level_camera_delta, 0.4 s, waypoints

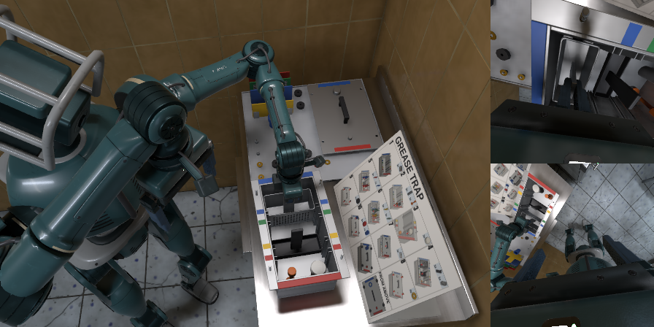R -138 582 335, 0 100 0, -58 0 -82, 110. L 52 1025 576, 0 100 1, 13 1 -99, 8. Base. Camera 1144, -6 83 56, 100 7 0

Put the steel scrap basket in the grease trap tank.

R500500500 L500505501499500501493 B500500500
